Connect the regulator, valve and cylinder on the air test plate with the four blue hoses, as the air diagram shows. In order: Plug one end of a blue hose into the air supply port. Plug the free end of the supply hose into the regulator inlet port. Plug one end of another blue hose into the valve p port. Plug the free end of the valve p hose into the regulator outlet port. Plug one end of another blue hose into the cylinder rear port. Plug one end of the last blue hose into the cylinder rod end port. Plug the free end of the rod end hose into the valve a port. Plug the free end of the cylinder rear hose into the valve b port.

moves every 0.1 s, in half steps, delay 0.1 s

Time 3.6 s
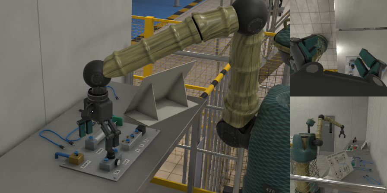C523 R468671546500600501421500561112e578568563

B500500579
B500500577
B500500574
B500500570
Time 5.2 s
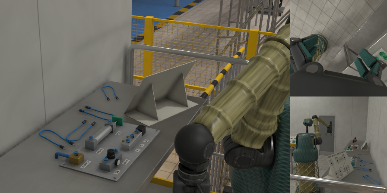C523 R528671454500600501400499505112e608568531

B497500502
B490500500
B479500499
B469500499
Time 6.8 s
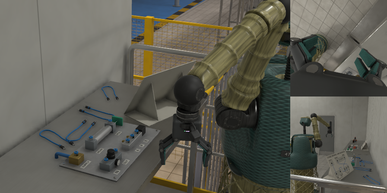C523 R531671534500600501400500505112e611568611

B465500500
B475500500
B485500500
B494500499
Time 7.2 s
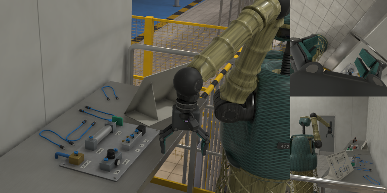C523 R532671546500600500400500505112e612568622

B499500495
B501500488
B501500481
B501500475
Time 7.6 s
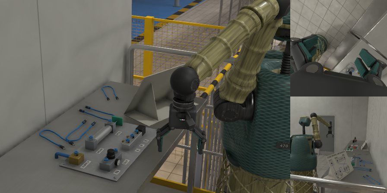C523 R527671549500600501400499509112e610568624

R498500502 B500500468
R498500502 B500500461
B501500455
B501500450
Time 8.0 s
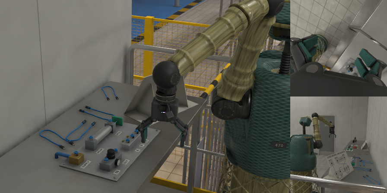C523 R513671564500600501402500520112e603568628

R500500500 B500500444
B500500439
B500500434
B500500430
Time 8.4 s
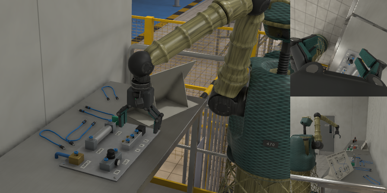C523 R493671591500600501407500537112e593568638

R500500502 B500500426
B500500423
B500500420
B500500418
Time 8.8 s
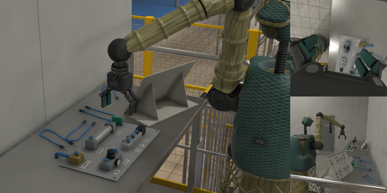C523 R475671629500600501418500557112e584568652

B500500416
B500500415
B500500415
B500500415
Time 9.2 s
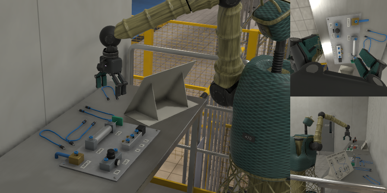C523 R466671675500600501435500576112e577568670

B500500415
B500500417
B499500419
B499500421
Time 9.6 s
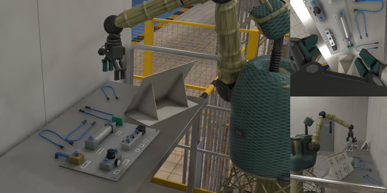C523 R470671721501600500456500590112e576568688

B500500424
B500500427
B500500431
B500500436
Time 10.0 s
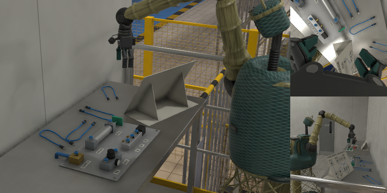C523 R482671760501600500477500597112e578568704

B500500441
R500498498 B500500446
B500500451
R500500496 B500500457
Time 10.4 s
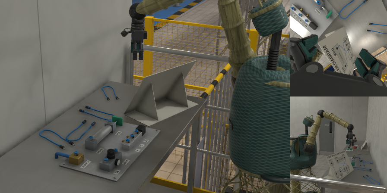C523 R496671786501600500493500600112e582567716

B500500464
B500500471
R498498498 B500500477
B500500483
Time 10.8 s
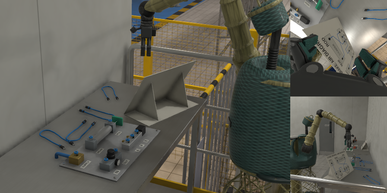C523 R506671800501600500503500600112e585568722

R498500496 B500500491
R500500496
hold
hold
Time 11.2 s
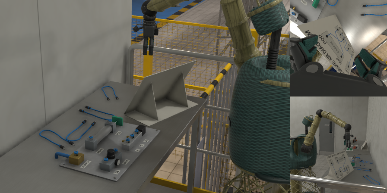C523 R508671802501600500504500600112e586568722

hold
R483508478496506502460
R463518454491514505460
R444526434485522508460
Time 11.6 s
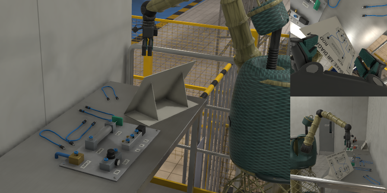C523 R504673797499600497509503600096e584568722

R435530423481528508464e470516487
R435534419479532506500
R432532417478532504500
R433532419476532503500
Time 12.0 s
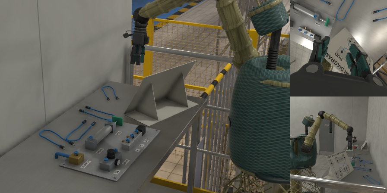C523 R490680780493598484531517594060e577572719

R433532421474530501500e460522498
R431534421473530497500
R431534419475530495500
R431534419475528491500e462514536
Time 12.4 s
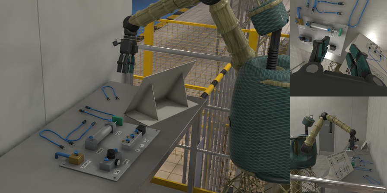C523 R475687763490595469551532580060e568578718

R431534421475526489500e459516543
R429532425475524489500e449530526
R429536421476522485500e441542511
R428536417478518482500e436548507
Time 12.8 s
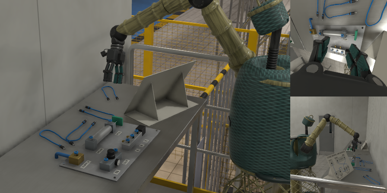C523 R460695746492589455568538563060e557584723

R429536421480516482500e434552505
R429538425480514480500e432558506
R429540427482514480500
R429542425484512480500
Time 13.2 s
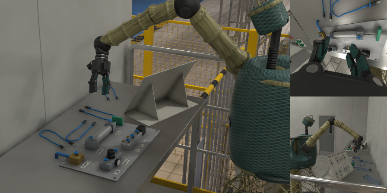C523 R445703730500583444580534550060e542596724

R431542425485508477500
R431544425487506477500e432584500
R431548427489506477500e433592497
R433550427491506477500e434598501
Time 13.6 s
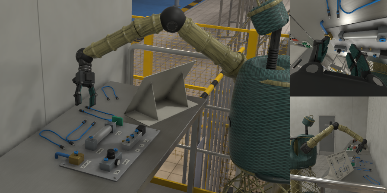C523 R430713714511577437587523544060e528614724

R434552429491506477500e436606505
R436556431494504479500e438614505
R438562434494504479500e441626509
R443568440494504481500e445636512
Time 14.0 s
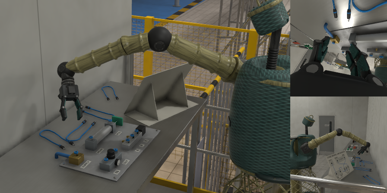C523 R416724699523571433591509540060e514639725

R452574449496502482500e452640523
R468568465497502488500e465612528
R482556482497502492500e482580522
R493530493
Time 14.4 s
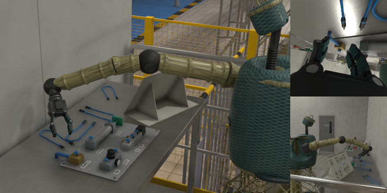C523 R409739691530567432592500540060e507664729

hold
hold
hold
hold
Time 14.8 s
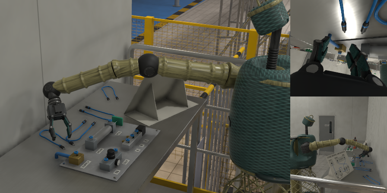C523 R408740691529567432592500539060e506665730

hold
R498498500
hold
R500500502
hold
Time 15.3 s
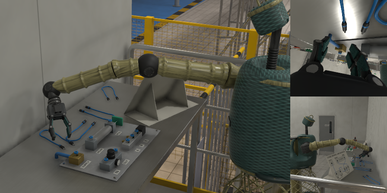C523 R408740691529567432592500539060e506666730

hold
hold
R494522505500504500474
R489546511500506500500
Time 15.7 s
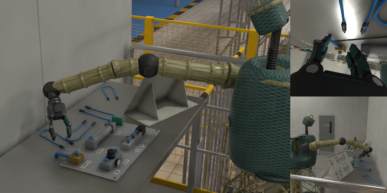C523 R408741691529567431592500538060e506667730

R491556511
R495548507500504500500
R498532500
R500516498
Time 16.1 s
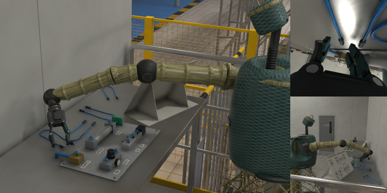C523 R406751693527567430593500536036e505675732

hold
hold
R500506500500500500466
hold
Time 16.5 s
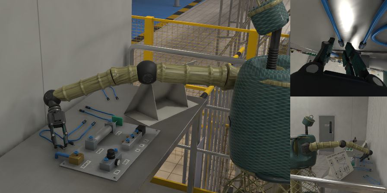C523 R406752693527567430593500536024e505675732

hold
hold
hold
hold
R504482496500498502500
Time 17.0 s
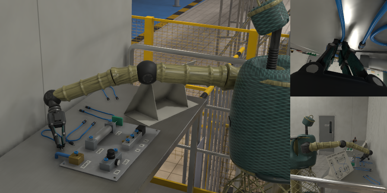C523 R406752693527567430593500536013e505675732

R507460491498494504500
R509444489497484510500
R511444491498474518500
R511452493498470522500
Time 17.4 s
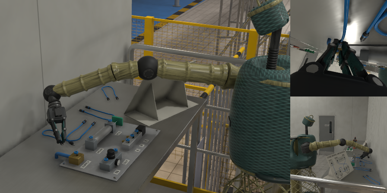C523 R408742691529568432588508546013e506667730

R511458493499472524500
R513462490501474528500
R515464488503476530500e520430466
R515466486503478530500e528428459
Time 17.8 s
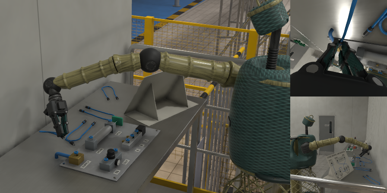C523 R411734689528574438574525562013e509654726

R515470488506480532500e528424461
R515472488508480533500
R515472488508482533500e534420478
R515474486510484533500e536418496
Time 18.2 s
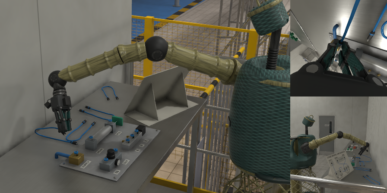C523 R414728687517581445557538573013e516638719

R515476488510486533500e537418506
R517478486510486533500e542422495
R516480484510488535500e542426495
R516482482512488535500e542430501
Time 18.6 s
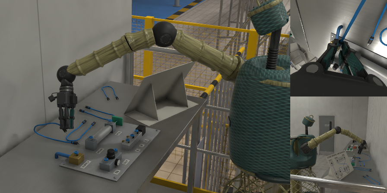C523 R417724684501587452538545581013e525621719

R518484484512488533500
R518486484512488533500
R518490480512488533500
R518492480514488533500e538452502
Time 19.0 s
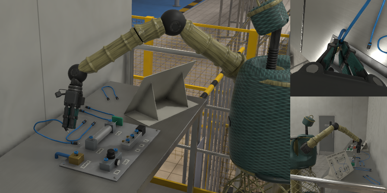C523 R421721680483589458518544588013e534608717

R520494480514488533500e534456512
R520496482514486533500
R520498480514484533500
R519502476516484532500
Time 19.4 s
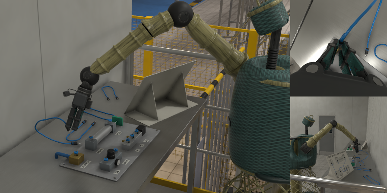C523 R425720676465587465498537593013e540600718

R519504476515484530500
R520506478515484528500
R520506478515482528500
R521510475517480528500
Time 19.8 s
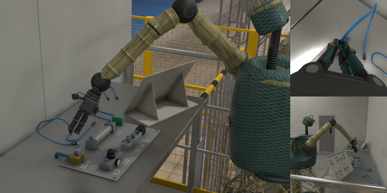C523 R429721671450581469479523595013e544596719

R521510475517480526500
R521514475517478524500
R521518475517476522500
R518528478514480517500
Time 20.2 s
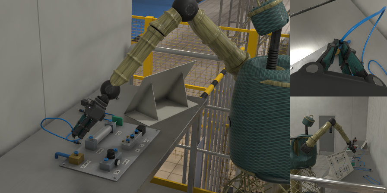C523 R434724665441575470460506592013e543596721

R512534485509488511500
R507522489505494506500
hold
hold
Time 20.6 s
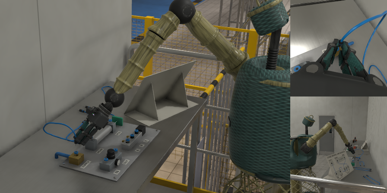C523 R435729663439573469455499589013e541598721

R500500502
hold
hold
R500502500
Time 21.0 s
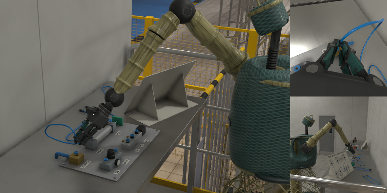C523 R435729663439573469455500589013e541598721

hold
hold
hold
hold
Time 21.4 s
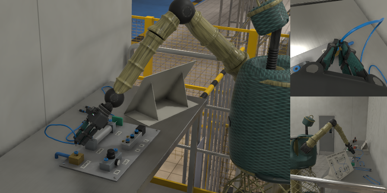C523 R435729663439573469455500589013e541598721

hold
R500512500
R498526500498500502500
R498530500
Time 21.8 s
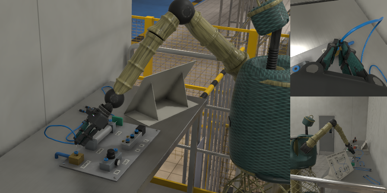C523 R435732663439573469455500589013e539600722

R500526500
R502520500
R502516500
R500512500
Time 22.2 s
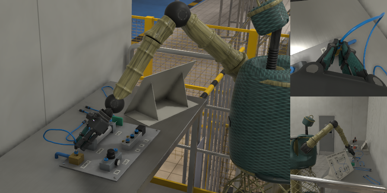C523 R435737663438572469455500589013e536603724

R500508500
hold
R500504500
hold
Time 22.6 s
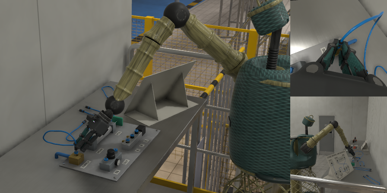C523 R435738663438572469455500589013e535604724

hold
hold
R500508500502500498500
R500514500e494508499
R500518500
